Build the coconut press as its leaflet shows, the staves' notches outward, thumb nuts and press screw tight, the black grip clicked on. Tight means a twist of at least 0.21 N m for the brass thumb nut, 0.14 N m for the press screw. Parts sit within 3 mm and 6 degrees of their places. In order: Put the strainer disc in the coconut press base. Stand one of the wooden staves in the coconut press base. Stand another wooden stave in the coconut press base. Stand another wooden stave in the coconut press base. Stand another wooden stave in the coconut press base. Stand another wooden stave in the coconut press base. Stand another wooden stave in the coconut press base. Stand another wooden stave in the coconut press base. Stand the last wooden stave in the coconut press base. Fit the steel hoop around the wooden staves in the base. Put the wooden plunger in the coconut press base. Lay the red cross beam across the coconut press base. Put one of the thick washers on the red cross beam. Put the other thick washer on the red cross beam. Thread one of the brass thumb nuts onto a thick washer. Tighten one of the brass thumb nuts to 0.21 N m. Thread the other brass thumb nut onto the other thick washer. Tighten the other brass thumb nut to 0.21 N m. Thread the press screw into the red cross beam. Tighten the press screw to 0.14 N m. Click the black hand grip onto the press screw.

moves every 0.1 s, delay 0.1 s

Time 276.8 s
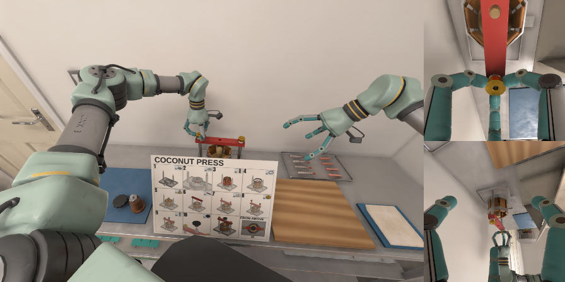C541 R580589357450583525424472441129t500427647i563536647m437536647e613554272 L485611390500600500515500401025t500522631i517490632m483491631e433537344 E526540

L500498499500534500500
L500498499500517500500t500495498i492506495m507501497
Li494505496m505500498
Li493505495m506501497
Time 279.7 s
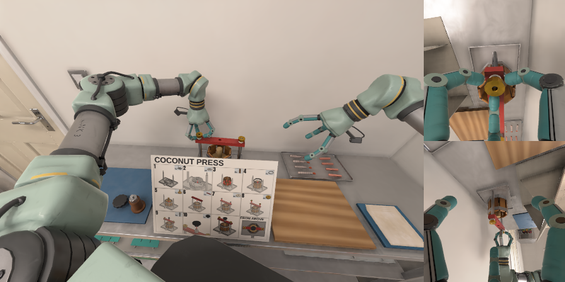C541 R580589357450583525424472441129t500427647i563536647m437536647e613554272 L486611389500600500449500586036t500526633i523487632m477486633e431543344 E526540

L500499499500427500500
L500499499500427500500
L500499499500427500500
L500499499500427500500e505506502
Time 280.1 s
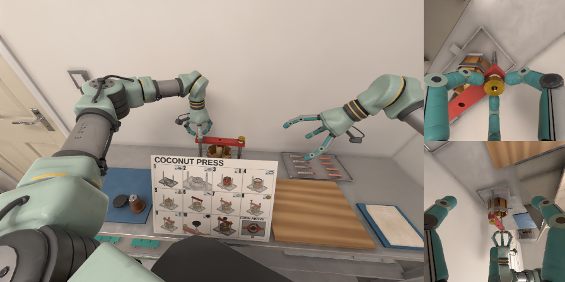C541 R580589357450583525424472441129t500427647i563536647m437536647e613554272 L486611390500600500401500515036t500526633i523487632m477486633e431546345 E526540

L500498499500428500500
L500498499500435500500
L500499498500446500500
L499499498500466500500
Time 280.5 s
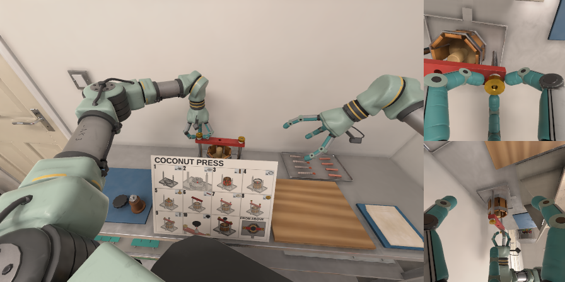C541 R580589357450583525424472441129t500427647i563536647m437536647e613554272 L486612390500600500427500432036t500526633i523487632m477486633e431548345 E526540

hold
hold
hold
hold
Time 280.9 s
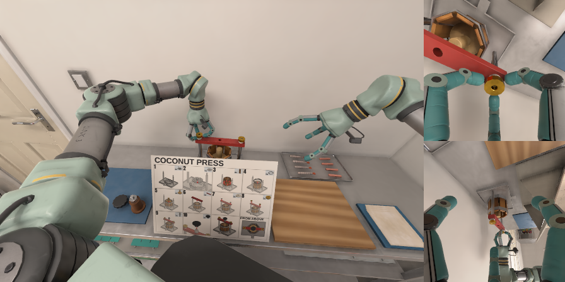C541 R580589357450583525424472441129t500427647i563536647m437536647e613554272 L485611390500600500437500422036t500526633i523487632m477486633e430548345 E526540

Lt500495500i496502501m504503500
L500499499500504500500
L501499498500517500500t500495500i496502500m504503500
L501498498501532500500t500501500i499500500m505503500
L501498498501550500500t500499498i496502497m503502498
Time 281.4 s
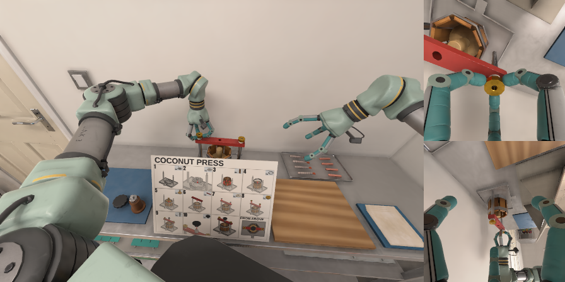C541 R580589357450583525424472441129t500427647i563536647m437536647e613554272 L486611390500600500421500439028t500523633i519488633m482490633e430548345 E526540

L501498499500562500500t500496497i493505496m506503496
L501498498500570500500t500495497i493506495m506502495
L501498497500572500500t500494497i492506495m507502495
L500498497501573500500i491506494m507503495
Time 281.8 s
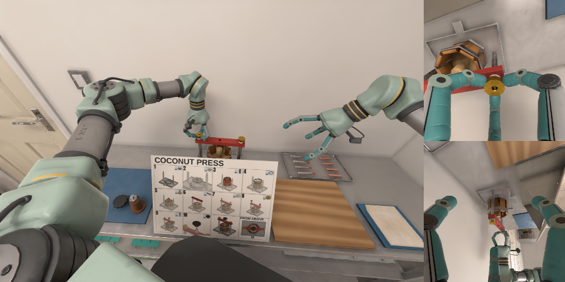C541 R580589357450583525424472441129t500427647i563536647m437536647e613554272 L486612390500600500400500506026t500522632i518489632m483491632e431546345 E526540

L500498498501573500500t500493497i491507494m509504495
L499498498501573500500t500494496
L499497498500573500500
L499497498500573500500
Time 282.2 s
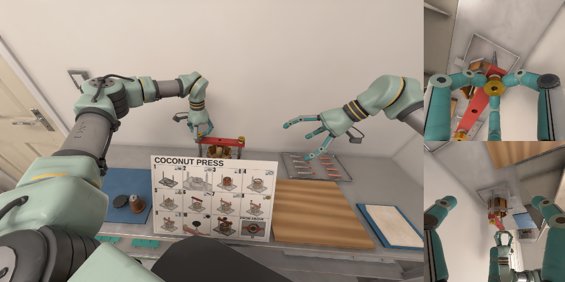C541 R580589357450583525424472441129t500427647i563536647m437536647e613554272 L486612389500600500441500581025t500521632i518489632m483491632e430544344 E526540

L499497498500573500500
L499497499500573500500
L499497499501573500500
L499498499501573500500
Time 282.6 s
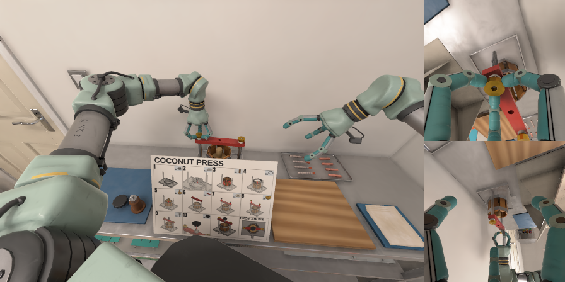C541 R580589357450583525424472441129t500427647i563536647m437536647e613554272 L486612389500600499524501597025t500521631i518489632m483491632e431542344 E526540

L499498499501574500500
L499498499500574500500
L499498500500573500500
L499498500500573500500
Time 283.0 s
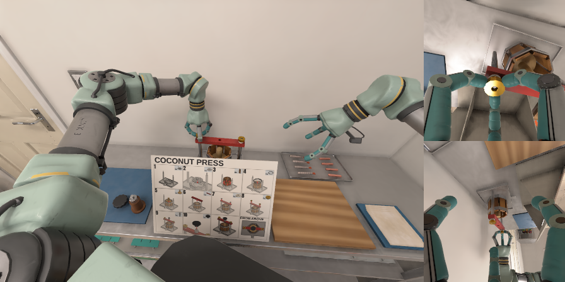C541 R580589357450583525424472441129t500427647i563536647m437536647e613554272 L485612389500600500590500543025t500522631i518489632m483491632e432540344 E526540

L499498500500573500500
L500498500500573500500
L500498500500573500500
L500498500500573500500t500494497i492507494
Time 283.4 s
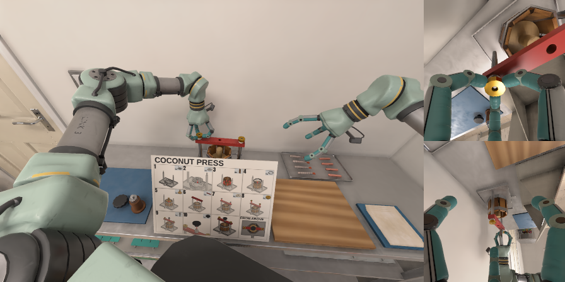C540 R580589357450583525424472441129t500427647i563536647m437536647e613554272 L485612390499600500591500458025t500522632i517490632m482491632e432539344 E526540

L500498500500573500500
L501498500500573500500
L501498500500572500500
L501498499500565500500
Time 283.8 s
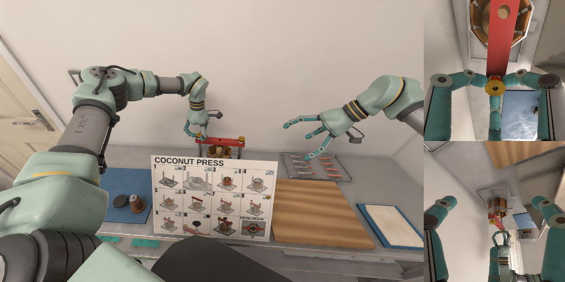C541 R580589357450583525424472441129t500427647i563536647m437536647e613554272 L485612390499600500526500403025t500522632i518490632m483491632e433538344 E526540

L501498499500554500500
L501498499500535500500
Li494506496m507502496
Li493506495m508503495
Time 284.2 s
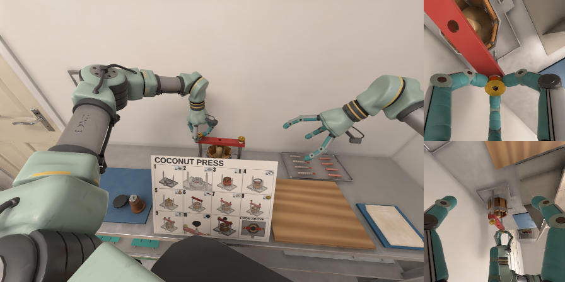C541 R580589357450583525424472441129t500427647i563536647m437536647e613554272 L485612390500600500476500403025t500522632i518491632m483491632e433537344 E526540

Li492506495
hold
Lt500495497i494505496m506503496
L501498498500499500500t500498499i498502499m502501499
L501498498500496500500t500501500i501500500m499500500
L501498498500483500500t500502500i502499500m498499500
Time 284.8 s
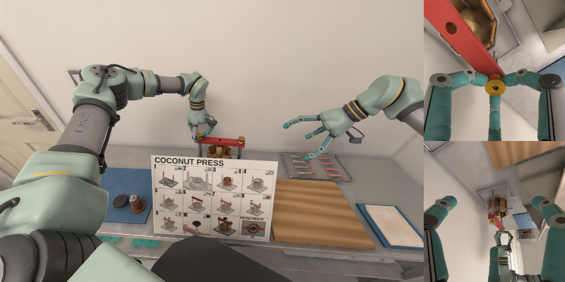C541 R580589357450583525424472441129t500427647i563536647m437536647e613554272 L486612390500600500478500402028t500524632i520491632m482491632e433537344 E526540

L500498498500468500500t500503500i503498500m498498500
L500498498500450500500t500503500i503498500m498498500
L499499497500438500500m498499500
L499499497500430500500t500501500i501499500m497498500e504502501
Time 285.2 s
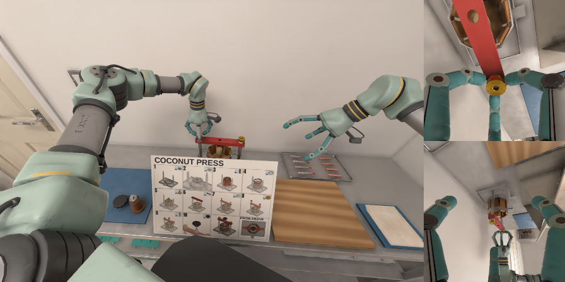C541 R580589357450583525424472441129t500427647i563536647m437536647e613554272 L485612390500600500527500404034t500527632i522489632m480489632e433538344 E526540

L499499497500428500500t500499500
L500498498500427500500t500499500i500499500
L500498498500427500500i500499500
L499498498500427500500i500499500
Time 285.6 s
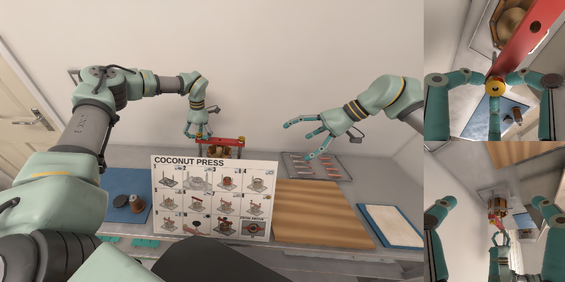C541 R580589357450583525424472441129t500427647i563536647m437536647e613554272 L485612390500600500591500459035t500526632i522488632m478488632e433538344 E526540

L499498498500427500500
L500498498501427500500
L501498498501427500500
L501498497500427500500
